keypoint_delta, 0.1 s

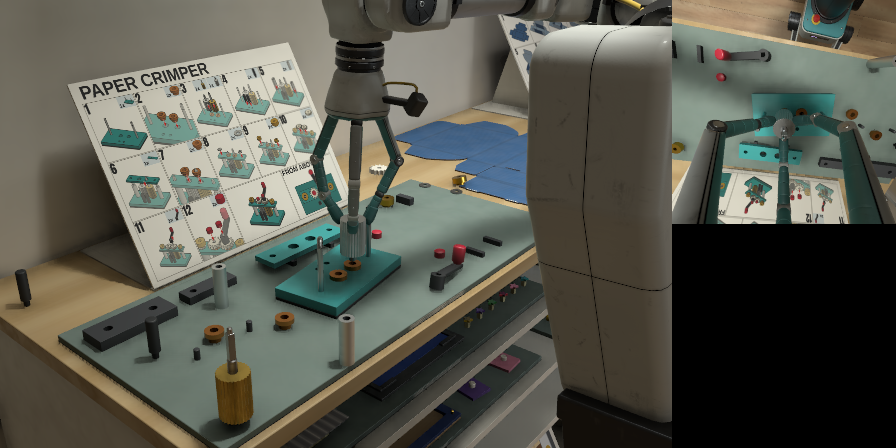R 20 386 895, -4 100 0, -89 -3 -46, 29, tips 0 -21 199, 18 11 199, -18 10 199. Base. Camera 485, 0 40 92, 100 1 0

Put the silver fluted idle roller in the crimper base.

R500502499487499494513500508t500508498i488493496m514493495 B500500500
